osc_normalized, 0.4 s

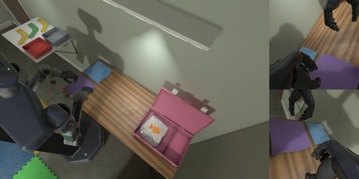R 322 -29 152, 2 2 -100, 76 64 3, 45, tips 15 15 125, 21 75 125, 4 75 125, -13 75 121, -28 73 109. L 338 168 152, 3 0 -100, -83 55 -3, 23, tips 16 -30 123, 21 -66 125, 4 -69 125, -13 -70 122, -27 -73 110. Base. Camera 118 -602 1161, 43 25 -87, 59 -81 6

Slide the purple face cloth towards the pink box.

[-0.131, 0.280, -0.134, -0.010, 0.019, -0.110, 0.54, 0.006, 0.089, -0.018, 0.000, -0.052, -0.012, 0.000, -0.027, -0.006, 0.000, -0.003, 0.001, 0.000, -0.007, 0.000, -0.163, 0.261, -0.129, -0.006, 0.024, 0.057, 0.38, -0.012, 0.104, 0.025, 0.000, -0.060, 0.013, 0.000, -0.023, 0.006, 0.000, 0.000, 0.000, 0.000, 0.000, 0.000, 0.000, 0.000, 0.000]
